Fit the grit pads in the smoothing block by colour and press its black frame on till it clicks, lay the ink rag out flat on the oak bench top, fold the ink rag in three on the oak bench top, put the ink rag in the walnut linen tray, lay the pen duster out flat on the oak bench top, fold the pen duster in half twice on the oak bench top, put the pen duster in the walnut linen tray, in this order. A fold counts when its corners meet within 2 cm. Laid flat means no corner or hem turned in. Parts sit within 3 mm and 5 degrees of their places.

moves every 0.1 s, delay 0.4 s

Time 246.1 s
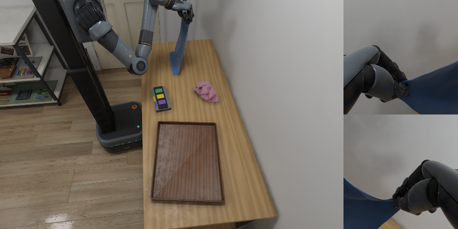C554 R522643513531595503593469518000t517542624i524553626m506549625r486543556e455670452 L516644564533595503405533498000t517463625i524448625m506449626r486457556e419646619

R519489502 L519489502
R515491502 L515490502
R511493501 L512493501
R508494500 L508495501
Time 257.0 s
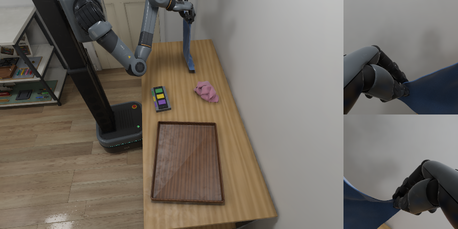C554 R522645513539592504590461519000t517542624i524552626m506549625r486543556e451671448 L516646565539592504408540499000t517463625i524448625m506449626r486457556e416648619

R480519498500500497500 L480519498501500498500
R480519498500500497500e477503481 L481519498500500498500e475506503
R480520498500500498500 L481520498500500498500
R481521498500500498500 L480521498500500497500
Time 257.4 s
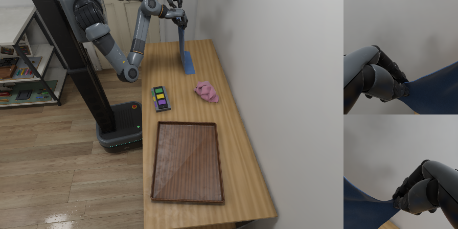C554 R513653512542591504589458519000t517542624i524552626m506549625r486543556e441676442 L507654564543590504410543500000t517463625i524448625m506449626r486457556e405653621

R481521498500500497500 L480521498501500497500
R480521498500499497500 L480520498501500497500
R480520498500499498500 L480519498
R480520497500500498500 L480520498500501498500
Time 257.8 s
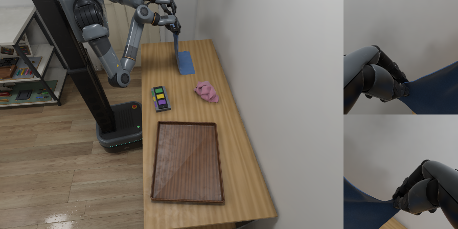C554 R504661511546589504587454519000t517542624i524552626m506549625r486543556e430677434 L499662563546588505411546500000t517463625i524448625m506449626r486457556e394656622

R481520497500500498500 L480520498500501497500e472500499
R481520499500500497500 L480520498500500497500
R481520499501500497500 L481521498500500498500
R481520498501499498500e484491485 L481521498501500498500
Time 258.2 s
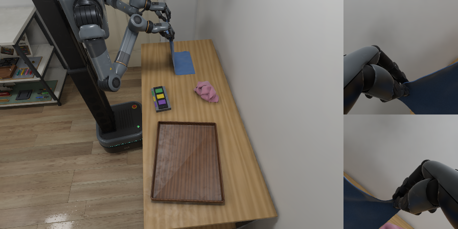C554 R496670510549587505585451520000t517542624i524552626m506549625r486543556e420677427 L490671562550586505413550501000t517463625i524448625m506449626r486457556e382659620

R481520498500499498500 L481520499501500497500
R481520498500500497500 L481520498500500497500
R480521498500500497500 L481521498500500498500
R480521498500499498500 L481521498500501498500e479495496
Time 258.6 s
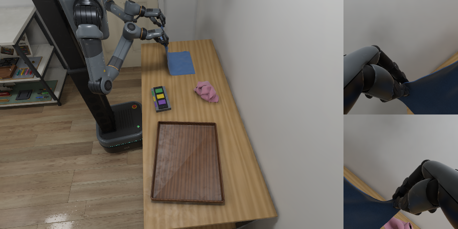C554 R488679509553585505583447519000t517542624i524552626m506548625r486543556e410675421 L482680561554584505416554502000t517463625i524448625m506449626r486457556e370659619

R481521498500499498500 L481521499500501497500
R481520498500500497500 L481520498500500497500
R481520498500500497500 L481520498500500498500
R481520498500500498500 L481520498501500498500e488494499
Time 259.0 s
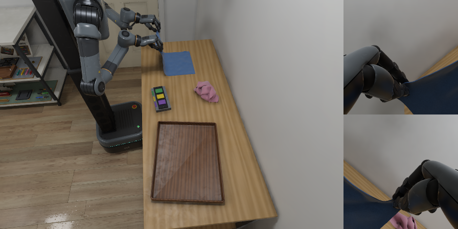C554 R479687508556583505580444519000t517542624i524552626m506548625r486543556e404671416 L474688560557582506418557502000t517463625i524448625m506449626r486457556e359659616

R481520498500500498500 L481520499501501498500
R481520498 L481520498500501498500
R481520498 L481520498
R481520498e498498498 L481520498
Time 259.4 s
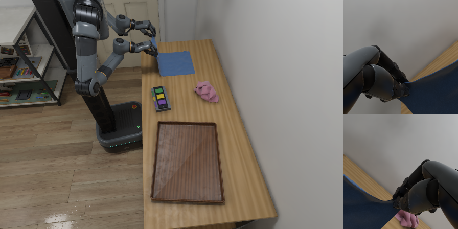C554 R471696507560580506578441520000t517542624i524552625m506548625r486543556e400668413 L465697559560580506420560503000t517463625i524448625m506449626r486457556e350657613

R481519498 L481520498
R481519498 L480520498
R480520498 L481519499
R481518499 L482517499
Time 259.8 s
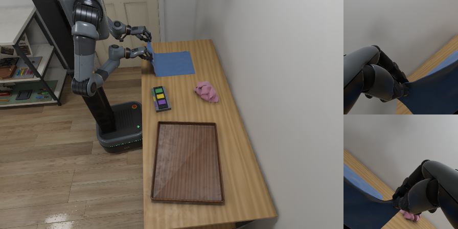C554 R463705506561579506577439520000t517542624i524552625m506548625r486543556e397667412 L457705558562578506422562504000t517463625i524448625m506449626r486457556e347654613

R482517498 L482517498
R484515498 L484516498
R486513499 L486514498
R488510499 L488510499
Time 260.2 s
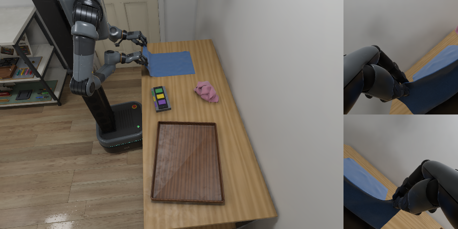C554 R454713505561579506577439520000t517542624i524552625m506548625r486543556e395666412 L449714557562578506422562504000t517463625i524448625m506449626r486457556e345653613

R490509499 L491508499
R494506499 L494506499
R496504500 L496505500
R498503500 L497502500
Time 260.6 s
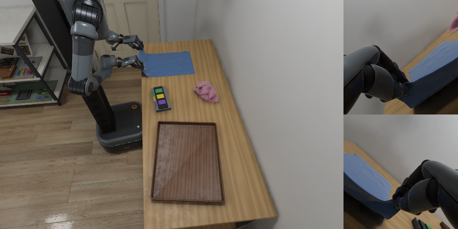C554 R447719504561579506577439520000t517542624i524552625m506548625r486543556e393666412 L442721556562578506422562504000t517463625i524448625m506449626r486457556e343652612

R499502500
hold
hold
hold
